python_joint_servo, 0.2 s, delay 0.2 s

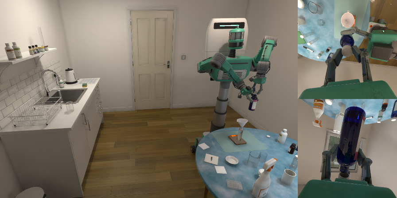R joints 115 5 53 123 27 77 -50, 510 -1 416, 88 20 -42, -23 97 0, 46. L joints 142 -13 32 83 -12 -58 151, 503 3 484, 0 0 -100, -93 -38 0, 27. Torso joints 491. Base. Camera 1751 -969 1010, -91 6 -40, 7 100 -1
right.servo_j([2.006, 0.090, 0.925, 2.143, 0.475, 1.340, -0.880])
right.gripper.move(0.046)
left.servo_j([2.480, -0.228, 0.555, 1.454, -0.206, -1.015, 2.637])
left.gripper.move(0.027)
torso.move(0.491)
base.move(0.000, 0.000, 0.000)

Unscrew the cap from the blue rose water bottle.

right.servo_j([2.007, 0.091, 0.926, 2.143, 0.477, 1.340, -0.881])
right.gripper.move(0.037)
left.servo_j([2.473, -0.061, 0.641, 1.554, -0.399, -1.027, 2.202])
left.gripper.move(0.000)
